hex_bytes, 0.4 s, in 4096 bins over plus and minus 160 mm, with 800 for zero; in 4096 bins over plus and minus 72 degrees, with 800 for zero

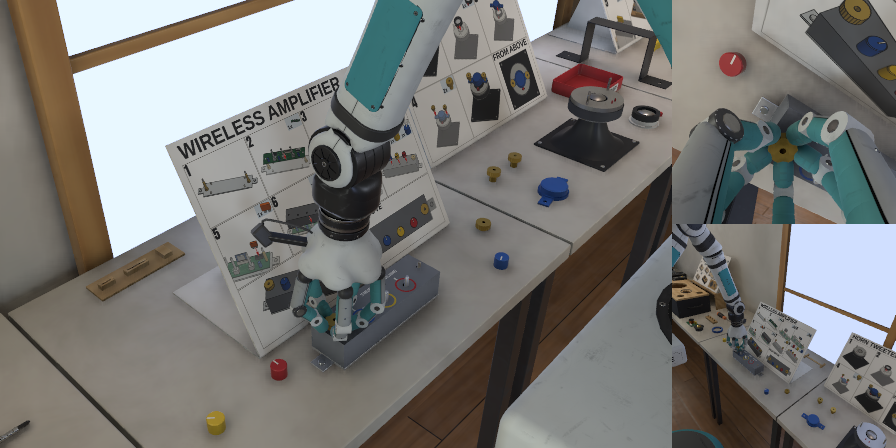R 1 643 688, -6 100 1, 90 4 43, 18, tips 0 -19 144, 17 -6 144, 10 13 143, -10 13 144, -17 -6 144. Base. Camera 1505, 0 58 81, 100 0 0

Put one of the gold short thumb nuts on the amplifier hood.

7FC8018017F381D9D6FA9800800800800800800800800800800800800800800800800800800
